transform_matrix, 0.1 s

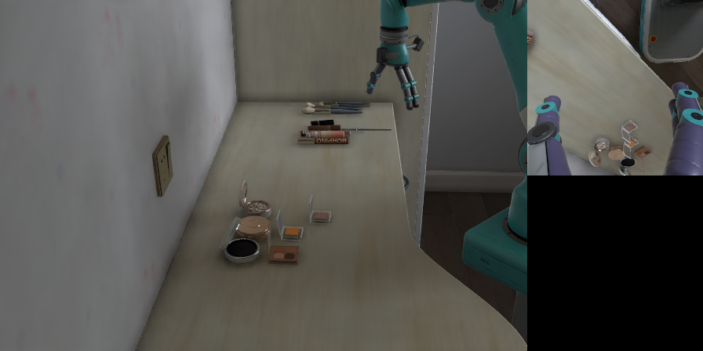R 49 -404 201, 0 0 -100, 0 100 0, 106, tips 0 -63 122, 10 62 123, -10 62 123. Camera 1127 541 750, -53 -71 -46, -78 62 -4
matrix: -1.000 -0.001 0.000 0.049 -0.001 1.000 0.000 -0.404 0.000 0.000 -1.000 0.201; gripper: 0.106; thumb: 0.000 -0.063 0.122; index: 0.010 0.062 0.123; middle: -0.010 0.062 0.123

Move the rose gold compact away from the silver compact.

matrix: -0.981 -0.191 0.018 0.061 -0.191 0.982 -0.002 -0.402 -0.017 -0.005 -1.000 0.198; gripper: 0.104; thumb: 0.000 -0.057 0.122; index: 0.010 0.056 0.123; middle: -0.010 0.056 0.123
